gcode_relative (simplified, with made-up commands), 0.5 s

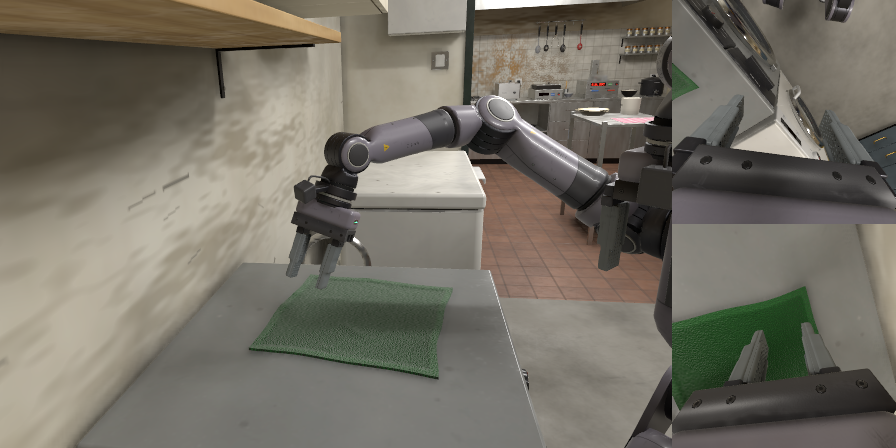R 560 -509 114, 41 -3 -91, 51 -82 25, 43. L 398 -69 220, 0 0 -100, 0 100 0, 94. Camera 932 122 434, -54 -79 -31, -82 58 -4

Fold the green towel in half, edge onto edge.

T1 G91 G1 X56.6 Y-22.4 Z-44.6 A14.8 B-2.2 C-28.7 S43.3
